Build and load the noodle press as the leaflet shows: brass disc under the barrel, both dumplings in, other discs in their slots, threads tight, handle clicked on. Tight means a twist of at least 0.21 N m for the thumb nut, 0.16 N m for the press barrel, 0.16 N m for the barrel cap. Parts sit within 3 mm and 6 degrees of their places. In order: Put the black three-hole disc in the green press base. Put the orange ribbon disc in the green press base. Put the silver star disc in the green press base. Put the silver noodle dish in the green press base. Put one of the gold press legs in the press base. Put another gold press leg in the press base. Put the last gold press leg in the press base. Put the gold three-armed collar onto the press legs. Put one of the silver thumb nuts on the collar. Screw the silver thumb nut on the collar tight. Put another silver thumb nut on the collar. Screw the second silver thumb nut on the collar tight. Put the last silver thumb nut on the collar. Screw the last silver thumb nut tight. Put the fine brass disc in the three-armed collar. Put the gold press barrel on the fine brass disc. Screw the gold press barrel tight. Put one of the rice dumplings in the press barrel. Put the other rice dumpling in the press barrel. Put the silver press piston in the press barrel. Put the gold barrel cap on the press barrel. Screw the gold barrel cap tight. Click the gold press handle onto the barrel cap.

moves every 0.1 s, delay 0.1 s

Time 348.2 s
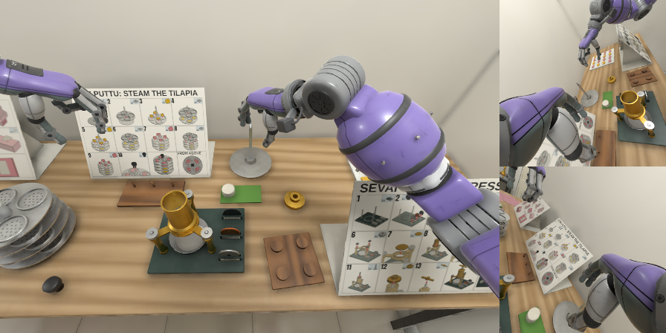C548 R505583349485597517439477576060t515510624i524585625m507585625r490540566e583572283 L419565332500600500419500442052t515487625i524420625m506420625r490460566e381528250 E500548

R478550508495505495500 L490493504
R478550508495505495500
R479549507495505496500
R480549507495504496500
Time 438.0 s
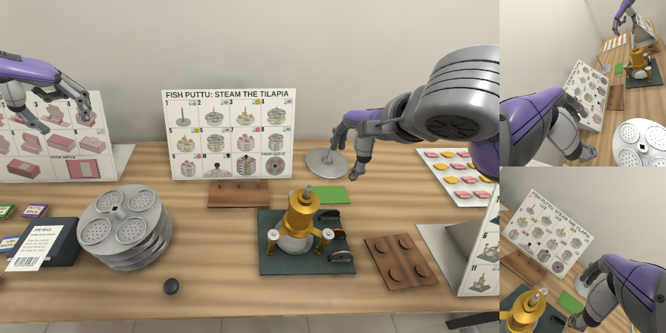C548 R553575323500600500493500600064t515509625i524588626m506588625r490540566e618547265 L414562334500600500424500435052t515487625i524420625m506420625r490460566e381526250 E500548

R547492520500509500500t500503500i500498500m500495500r500500501
R543492518500509500500i500496500m500495500r500499501
R537493516500508500500t500503500i500497500m500498500
R528494512501506500500t500514498i500493499m500495499r500500498
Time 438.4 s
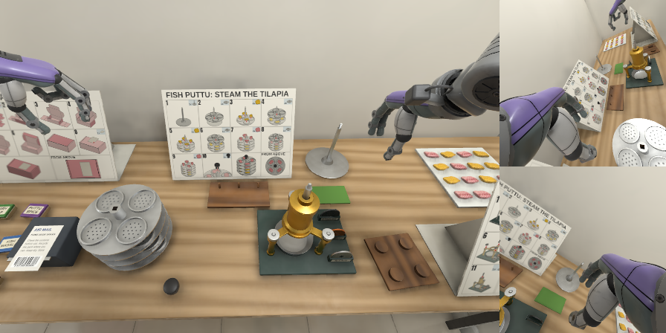C548 R573571332500600499507501600054t515514625i524583625m506582625r490540566e624541256 L414562334500600500424500435052t515487625i524420625m506420625r490460566e381526250 E500548

R519496508501504499500t500499500i500499500m500499500r500500501
R510498504i500499500m500499500r500500501
R503500502500501500500m500501501
Rt500497500
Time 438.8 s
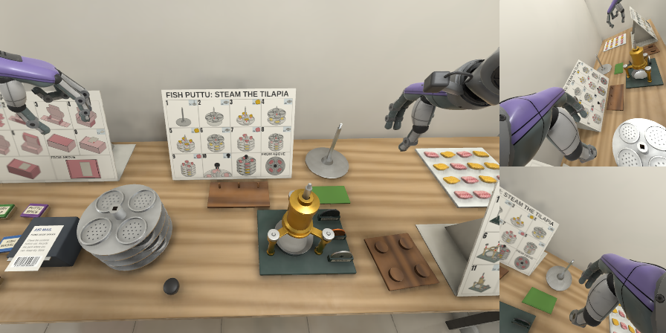C548 R578570334500600500511500599051t515515624i524580625m506580625r490540566e624540255 L414562334500600500424500435052t515487625i524420625m506420625r490460566e381526250 E500548

hold
hold
B500498499
B501495497
B502492495
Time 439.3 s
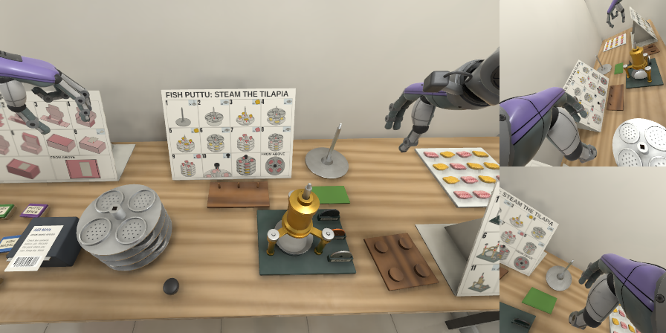C548 R578570334500600500511500599052t515513624i524580625m506581625r490540566e625540255 L414562334500600500424500435052t515487625i524420625m506420625r490460566e382526250 E500548

B503488493
B503485491
B504481489
B504479487
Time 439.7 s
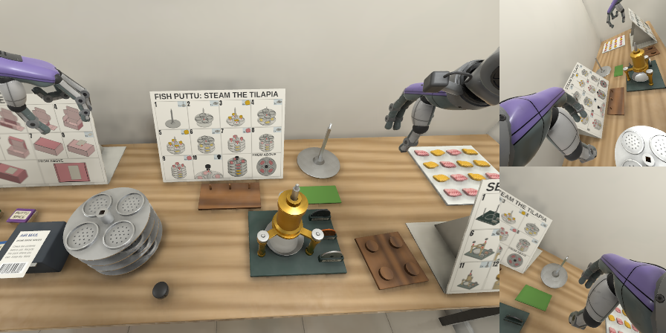C548 R578570334500600500511500599052t515513624i524580625m506581625r490540566e623540255 L414562334500600500424500435052t515487625i524420625m506420625r490460566e380526249 E500548

B505476485
R501500500 B505474483
B506471482
B506468481
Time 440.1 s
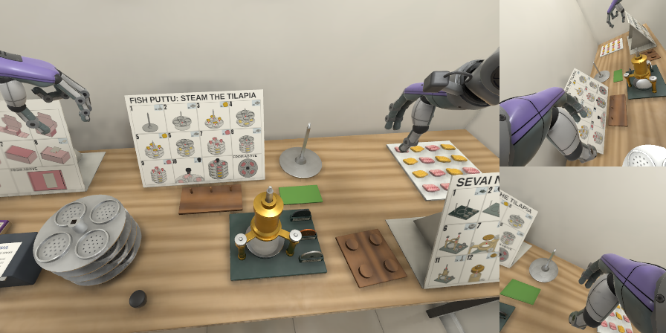C548 R578570334500600500511500599052t515513624i524580625m506581625r490540566e623540255 L414562334500600500424500435052t515487625i524420625m506420625r490460566e380526248 E500548

B507466480
B507464478
B508463477
B508461476
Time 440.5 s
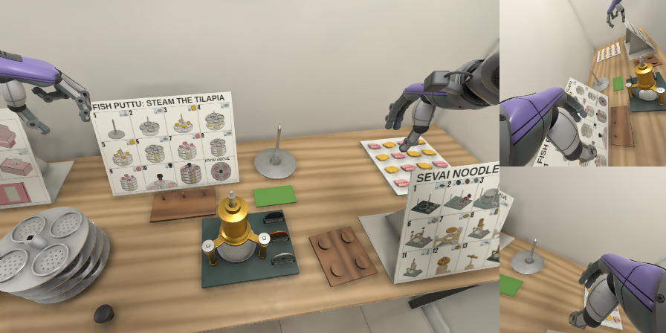C548 R578570334500600500511500599052t515513624i524580625m506581625r490540566e622540255 L414562334500600500424500435052t515487625i524420625m506420625r490460566e379526248 E500548

B508460475
B507460475
B507460476
B508459476
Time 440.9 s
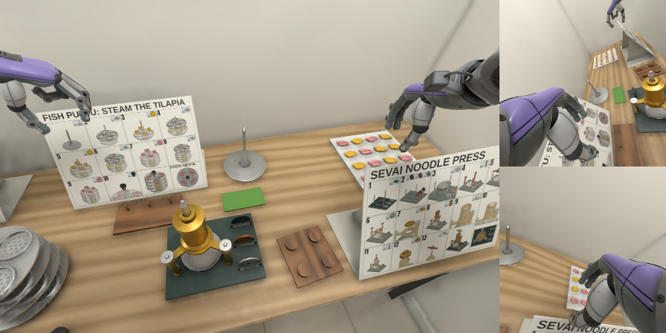C548 R578570334500600500511500599052t515513624i524580625m506581625r490540566e622540255 L414562334500600500424500435052t515487625i524420625m506420625r490460566e379526248 E500548

B509458475
B508459475
B508459475
B507461476
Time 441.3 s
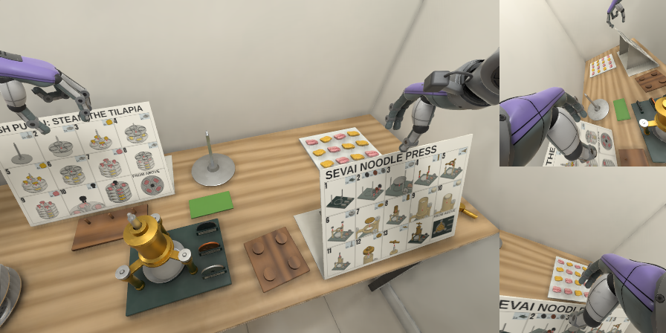C548 R578570334500600500511500599052t515513624i524580625m506581625r490540566e624540255 L414562334500600500424500435052t515487625i524420625m506420625r490460566e381526249 E500548

B507463477
B507464478
B507465478
B507467480
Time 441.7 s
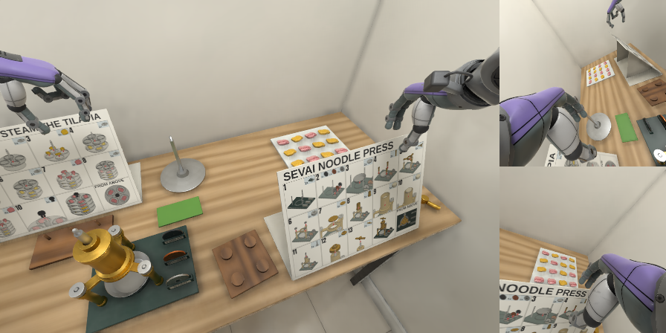C548 R578570334500600500511500599052t515513624i524580625m506581625r490540566e624540255 L414562334500600500424500435052t515487625i524420625m506420625r490460566e381526249 E500548

B506469481
B506471483
B505475484
B505477486
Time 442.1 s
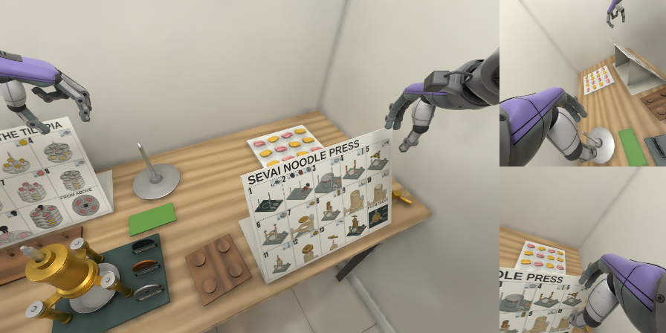C548 R578570334500600500511500599052t515513624i524580625m506581625r490540566e624540255 L414562334500600500424500435052t515487625i524420625m506420625r490460566e381526250 E500548

B504480488
B504483490
B503487491
B502490493
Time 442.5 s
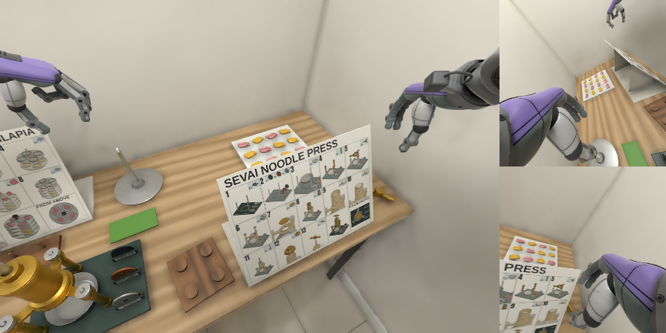C548 R578570334500600500511500599052t515513624i524580625m506581625r490540566e624540255 L414562334500600500424500435052t515487625i524420625m506420625r490460566e381526249 E500548

B501493496
hold
hold
hold
